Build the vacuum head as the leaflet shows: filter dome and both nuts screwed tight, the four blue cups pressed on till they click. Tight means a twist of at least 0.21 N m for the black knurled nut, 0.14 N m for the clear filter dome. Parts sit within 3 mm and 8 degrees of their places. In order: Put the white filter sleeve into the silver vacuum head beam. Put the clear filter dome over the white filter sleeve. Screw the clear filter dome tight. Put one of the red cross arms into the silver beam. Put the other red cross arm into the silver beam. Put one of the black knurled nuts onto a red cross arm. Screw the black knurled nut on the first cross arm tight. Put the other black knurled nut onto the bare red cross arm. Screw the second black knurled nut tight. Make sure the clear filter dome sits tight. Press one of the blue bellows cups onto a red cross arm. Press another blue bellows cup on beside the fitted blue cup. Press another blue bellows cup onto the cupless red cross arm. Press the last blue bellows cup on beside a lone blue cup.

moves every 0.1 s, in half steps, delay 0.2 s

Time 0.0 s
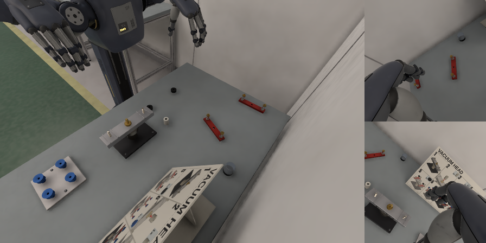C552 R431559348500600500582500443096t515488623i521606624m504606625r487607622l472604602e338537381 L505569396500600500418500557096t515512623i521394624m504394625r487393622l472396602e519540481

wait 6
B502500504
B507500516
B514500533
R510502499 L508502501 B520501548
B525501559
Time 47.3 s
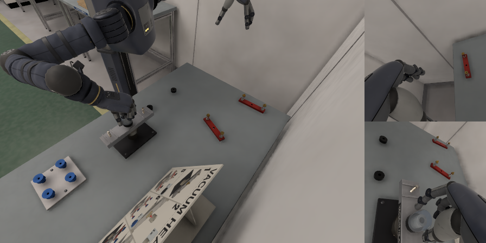C552 R456614343500600500594500535012t496527625i532562626m507545570r490542561l479540556e369583372 L553568429500600500403500523096t515512623i521394624m504394625r487393622l472396602e535540513

Rt510507500i494491497
Rt510506500
Rt511506500i494492497
Rt511507499i492492497
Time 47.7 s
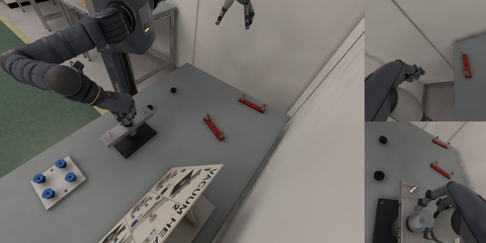C552 R456614343500600500594500535010t499528625i530562626m507545570r490542561l479540556e369583372 L553568429500600500403500523096t515512623i521394624m504394625r487393622l472396602e535540513

Rt512507498i492492496
Rt512508498i492492497
Rt512510497i493491496
Rt511511498i494490497
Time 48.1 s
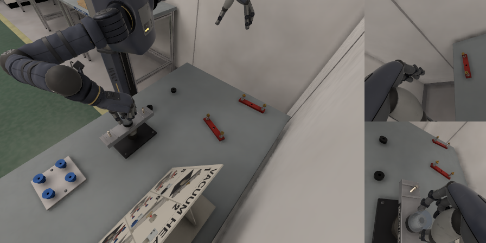C552 R456614343500600500594500535017t506524625i522565626m507545570r490542561l479540556e369583372 L553568429500600500403500523096t515512623i521394624m504394625r487393622l472396602e535540513

Rt509512497
Rt503499500i498502500
Rt501496499i499505500
Rt499496500i501505500
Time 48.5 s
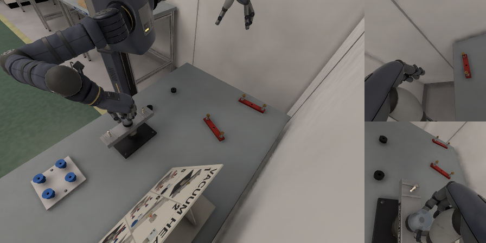C552 R456614343500600500594500535020t513521625i515567625m507545570r490542561l479540556e369583372 L553568429500600500403500523096t515512623i521394624m504394625r487393622l472396602e535540513

Rt494498500i506502500
Rt487502500i512498500
Rt484507500i516493500
Rt487509500i512492500
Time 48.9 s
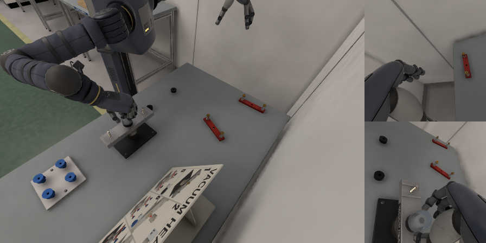C552 R456614343500600500594500535025t507518625i521571626m507545570r490542561l479540556e369583372 L553568429500600500403500523096t515512623i521394624m504394625r487393622l472396602e535540513

Rt496510500i505491499
Rt504512500i497490498
Rt509512499i493488497
Rt510507500
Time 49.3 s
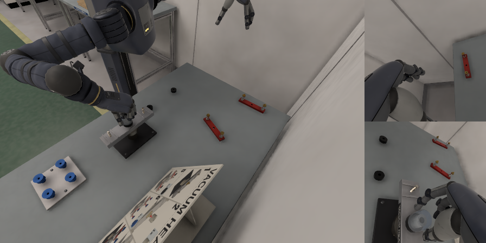C552 R456614343500600500594500535010t497529625i532561625m507545570r490542561l479540556e369583372 L553568429500600500403500523096t515512623i521394624m504394625r487393622l472396602e535540513

R500500500t510506500i494491498
Rt510506500i494492497
Rt511507499i493492497
Rt511507498i492492496
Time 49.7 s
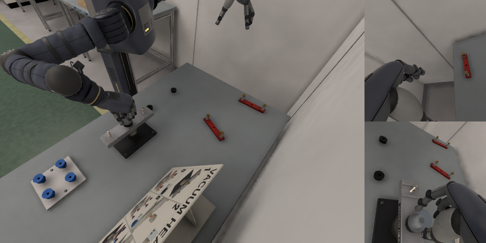C552 R456614343500600500594500535011t500527625i529562626m507545570r490542561l479540556e369583372 L553568429500600500403500523096t515512623i521394624m504394625r487393622l472396602e535540513

Rt512508498i492492497
Rt512509498i493491497
Rt511510498i494490497
Rt510511497i496490497
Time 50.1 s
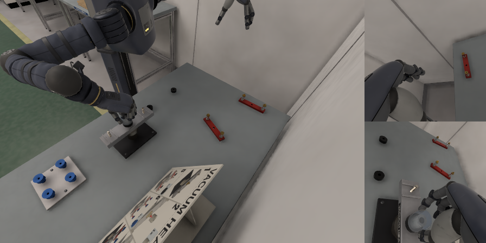C552 R456614343500600500594500535017t507523625i521566626m507545570r490542561l479540556e369583372 L553568429500600500403500523096t515512623i521394624m504394625r487393622l472396602e535540513

Rt504500500i496501500
Rt502497500i499504500
Rt500496500i499505500
Rt497497500i504503500
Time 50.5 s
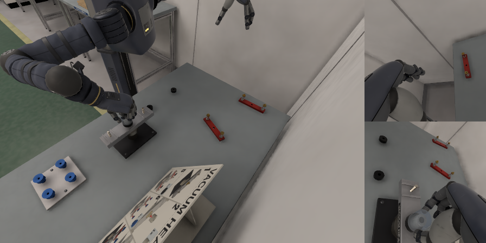C552 R456614343500600500594500535021t513520625i515568626m507545570r490542561l479540556e369583372 L553568429500600500403500523096t515512623i521394624m504394625r487393622l472396602e535540513

Rt490500500i510500500
Rt485505500i515495500
Rt484508500i514493500
Rt492509499i508492499
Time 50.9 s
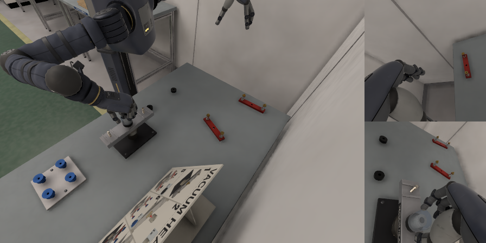C552 R456614343500600500594500535023t504519625i525570626m507545570r490542561l479540556e369583372 L553568429500600500403500523096t515512623i521394624m504394625r487393622l472396602e535540513

Rt501511500i500490499
Rt508512500i494488498
Rt509511499i493488497
Rt510507500i494491497
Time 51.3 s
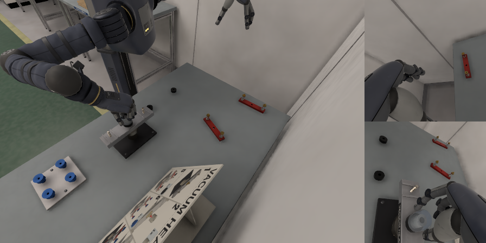C552 R456614343500600500594500535009t498529625i532561626m507545570r490542561l479540556e369583372 L553568429500600500403500523096t515512623i521394624m504394625r487393622l472396602e535540513

Ri494492497
Rt511506500i493492497
Rt512506499i492492497
Rt513507498i492492496
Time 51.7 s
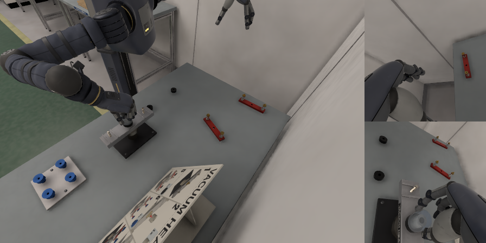C552 R456614343500600500594500535012t500527625i528562626m507545570r490542561l479540556e369583372 L553568429500600500403500523096t515512623i521394624m504394625r487393622l472396602e535540513

Rt513508498i493491496
Rt512510498i494490497
Rt511511497i495490497
hold
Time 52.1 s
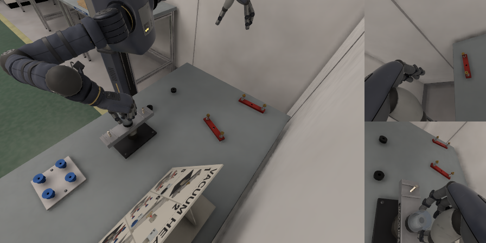C552 R456614343500600500594500535018t509523625i520566626m507545570r490542561l479540556e369583372 L553568429500600500403500523096t515512623i521394624m504394625r487393622l472396602e535540513

Rt503498500i497502500
Rt501495500i499505500
Rt499496500i502505500
R500500502t493499500i507502500
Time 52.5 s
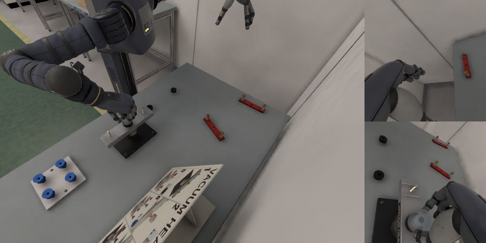C552 R456614343500600500594500535022t513520625i515569626m507545570r490542561l479540556e369583372 L553568429500600500403500523096t515512623i521394624m504394625r487393622l472396602e535540513

Rt486503500i513497500
Rt483507500i515493500
Rt488509500i511492500
Rt497510500i503491499
